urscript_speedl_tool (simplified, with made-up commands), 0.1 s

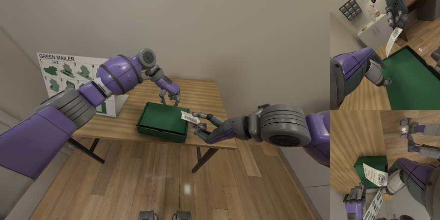R 108 333 234, -70 17 69, -9 94 -32, 11, tips 15 28 124, 15 65 125, 6 43 74, -10 41 66. L 24 388 366, 1 100 -6, -98 3 22, 23, tips 15 -20 125, 15 -73 126, 7 -44 75, -10 -40 66. Base. Head 0 50. Camera 1308, 0 76 64, 100 0 0

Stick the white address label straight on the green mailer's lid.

right: speedl(in_tool([-0.006, -0.028, 0.038, -0.13, 0.02, -0.14]), a=5)
right: rq_move(223)
right: set_thumb([0.000, 0.000, 0.000])
right: set_index([0.000, 0.000, 0.000])
right: set_middle([0.000, 0.000, 0.000])
right: set_ring([0.000, 0.000, 0.000])
left: speedl(in_tool([-0.002, 0.003, -0.076, -0.01, 0.12, -0.02]), a=5)
left: rq_move(194)
left: set_thumb([0.000, 0.000, 0.000])
left: set_index([0.000, 0.000, 0.000])
left: set_middle([0.000, 0.000, 0.000])
left: set_ring([0.000, 0.000, 0.000])
set_base([0.000, 0.000, 0.00])
set_head([0.00, 0.00])
